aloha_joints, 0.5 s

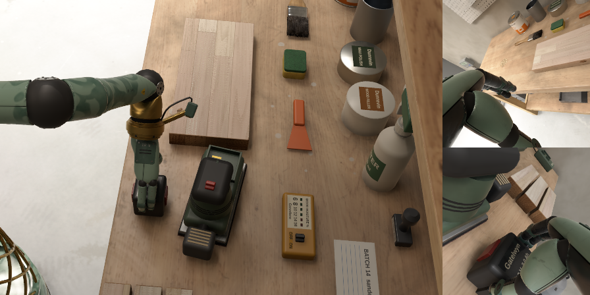R joints 104 47 40 71 -84 -89 153, 363 -408 49, 0 0 -100, -71 -71 0, 54, tips 13 7 105, 17 73 105, 3 73 105. L joints 144 -1 73 88 108 74 -95, 377 -61 299, 0 0 -100, -100 0 0, 81, tips 13 10 103, 18 -89 104, 3 -89 105. Torso joints 755. Camera 37 -889 991, 42 41 -81, 75 -66 6
[2.508, -0.025, 1.281, 1.539, 1.879, 1.294, -1.661, 1.00, 0.013, 0.010, 0.103, 0.018, -0.089, 0.104, 0.003, -0.089, 0.105, 1.816, 0.825, 0.690, 1.247, -1.465, -1.554, 2.671, 0.67, 0.013, 0.007, 0.105, 0.017, 0.073, 0.105, 0.003, 0.073, 0.105, 0.755]

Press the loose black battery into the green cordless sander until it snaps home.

[2.509, -0.023, 1.281, 1.542, 1.879, 1.294, -1.659, 1.00, 0.013, 0.010, 0.103, 0.018, -0.089, 0.104, 0.003, -0.089, 0.105, 1.931, 0.925, 0.679, 1.491, -1.660, -1.538, 2.574, 0.48, 0.015, 0.040, 0.097, 0.017, 0.050, 0.102, 0.004, 0.061, 0.103, 0.755]
